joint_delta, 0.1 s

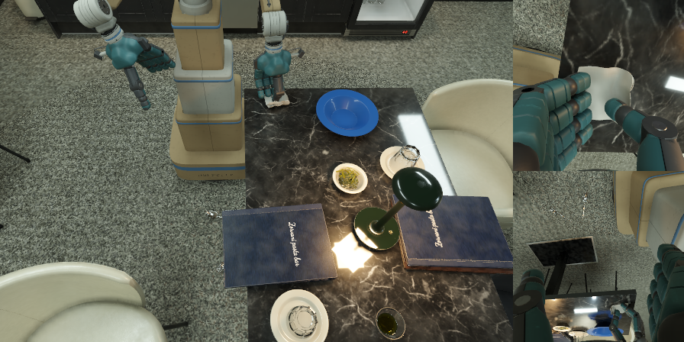R joints -7 -4 105 18 -95 -172, 349 -134 881, 5 37 -93, -99 15 0, 156, tips 0 -96 181, 43 93 184, 14 93 184, -14 93 184, -43 93 184. L joints -19 1 98 0 -69 -169, 296 293 772, 18 5 -98, 94 27 19, 18, tips 0 23 181, 43 -21 183, 14 -21 183, -14 -21 183, -43 -21 183. Torso joints 725. Camera 1159 179 1630, -51 4 -86, 3 100 2

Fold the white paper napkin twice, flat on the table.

R500500501500499500500t500500500i500500500m500500500r500500500l500500500 L516510485511481510511t500505499i500491500m500491500r500491500l500498501
